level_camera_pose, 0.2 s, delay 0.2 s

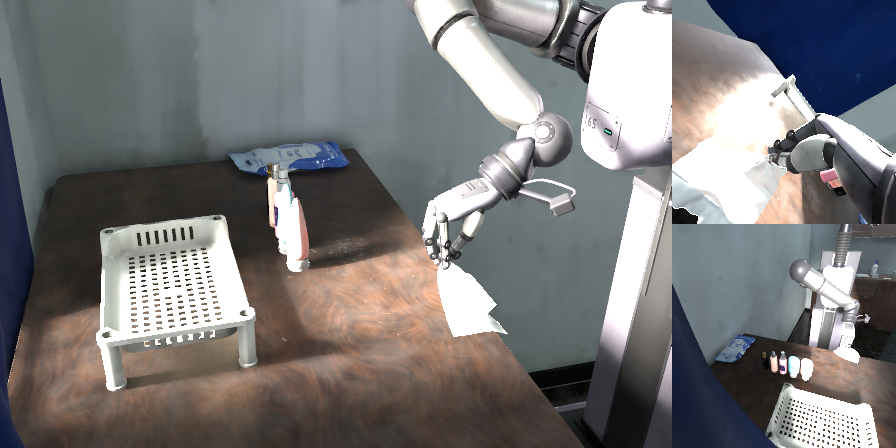R 143 469 796, -20 98 -5, -95 -21 -24, 0, tips 13 33 105, 21 39 105, 3 40 107, -10 38 102. Camera 1325, 0 46 89, 100 0 0
R536617449480598495405479476000t500500500i500500500m500500500r500500500

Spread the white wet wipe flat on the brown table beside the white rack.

R529616447498600499403498475000t502520492i495491496m501493496
